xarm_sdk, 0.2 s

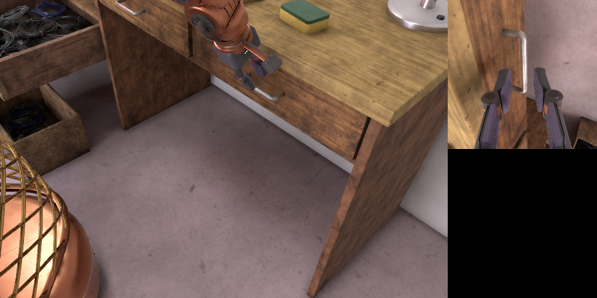R 179 -705 720, 36 -35 -87, -62 61 -50, 26. Camera -506 -659 1188, 71 1 -71, 3 -100 2
arm.set_servo_cartesian([179.2, -705.5, 719.6, -150.0, 0.2, -134.4])
arm.set_gripper_position(228)

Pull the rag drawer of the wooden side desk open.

arm.set_servo_cartesian([185.6, -705.8, 709.2, -149.9, 0.2, -134.4])
